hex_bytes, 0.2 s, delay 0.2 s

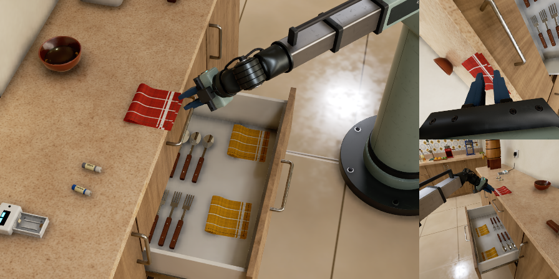R -75 1301 1167, -71 67 21, 48 69 -55, 20. Camera 1770, -1 78 62, 100 1 0

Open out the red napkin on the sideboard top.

81C84D8229267A86A3CA0
